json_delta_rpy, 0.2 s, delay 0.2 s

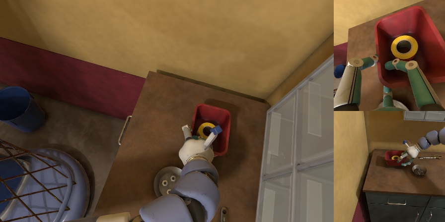R 724 347 76, -9 69 -72, 69 -48 -55, 22, tips 0 -26 147, -2 -1 134, -26 8 147. Camera 659 110 731, -5 41 -91, 96 28 7

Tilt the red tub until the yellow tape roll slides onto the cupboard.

{"arm": {"position": {"x": -9.9, "y": 2.6, "z": 9.8}, "rotation": {"roll": -5.8, "pitch": -0.5, "yaw": 5.1}, "grip": 0.19}}
